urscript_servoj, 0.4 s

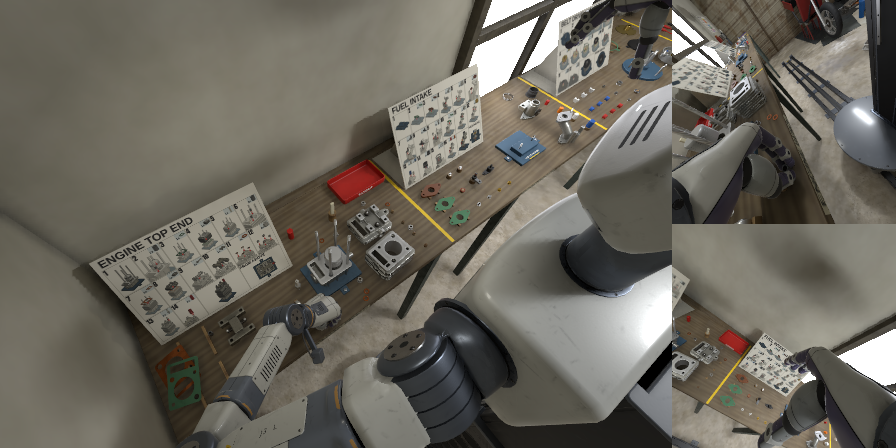R joints 51 121 4 122 126 -89 29, 275 -358 621, 0 0 -100, 100 0 0, 96, tips 15 -12 123, 21 106 124, 4 106 125, -13 107 122, -28 104 102. L joints 29 67 -75 112 86 -36 -59, 318 213 23, 0 0 -100, -4 100 0, 3, tips 16 -36 124, 23 -53 125, 6 -56 126, -10 -41 58, -22 -41 53. Torso joints 829. Base. Camera 87 344 950, 44 -31 -84, -58 -82 0
servoj([0.8847, 2.1137, 0.0778, 2.1288, 2.1957, -1.5598, 0.5092]) # right
rq_move(0) # right
set_thumb([0.015, -0.012, 0.123]) # right
set_index([0.021, 0.106, 0.124]) # right
set_middle([0.004, 0.106, 0.125]) # right
set_ring([-0.013, 0.107, 0.122]) # right
set_little([-0.028, 0.104, 0.102]) # right
servoj([0.5106, 1.1627, -1.3108, 1.9632, 1.4990, -0.6282, -1.0362]) # left
rq_move(246) # left
set_thumb([0.016, -0.036, 0.124]) # left
set_index([0.023, -0.053, 0.125]) # left
set_middle([0.006, -0.056, 0.126]) # left
set_ring([-0.010, -0.041, 0.058]) # left
set_little([-0.022, -0.041, 0.053]) # left
set_torso([0.829])
set_base([0.000, 0.000, 0.0000])

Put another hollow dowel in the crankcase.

servoj([0.5732, 1.2436, -1.2600, 2.1126, 1.4999, -0.7124, -0.9263]) # left
rq_move(255) # left
set_thumb([0.015, -0.044, 0.122]) # left
set_index([0.023, -0.052, 0.125]) # left
set_middle([0.006, -0.052, 0.124]) # left
set_little([-0.022, -0.042, 0.052]) # left
set_base([0.000, 0.000, 0.0003])
